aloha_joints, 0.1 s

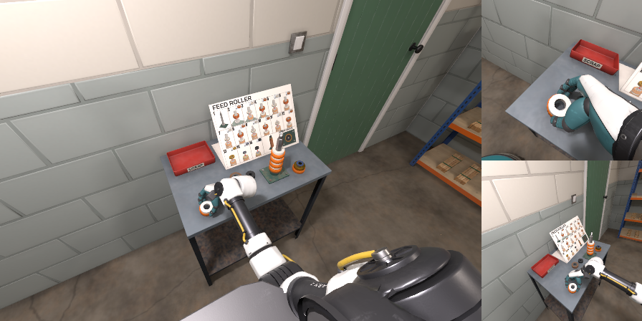R joints 13 -2 83 28 -63 -7, 510 -113 27, -7 42 -91, 99 17 0, 50, tips 15 14 124, 25 78 125, 7 79 125, -10 40 61, -21 40 55. Torso joints 430. Base. Head -26 46. Camera 65 -39 753, 61 -31 -73, -45 -90 0
[0.232, -0.028, 1.445, 0.481, -1.094, -0.118, 0.52, 0.015, 0.014, 0.124, 0.025, 0.078, 0.125, 0.007, 0.079, 0.125, -0.010, 0.040, 0.061, -0.021, 0.040, 0.055, 0.430, 0.000, 0.000, 0.000, -0.462, 0.811]

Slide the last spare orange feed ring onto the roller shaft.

[0.226, -0.003, 1.548, 0.473, -1.170, -0.052, 0.37, 0.019, 0.060, 0.108, 0.022, 0.054, 0.119, 0.006, 0.056, 0.118, -0.010, 0.041, 0.058, -0.021, 0.040, 0.054, 0.430, 0.000, 0.000, 0.000, -0.462, 0.811]
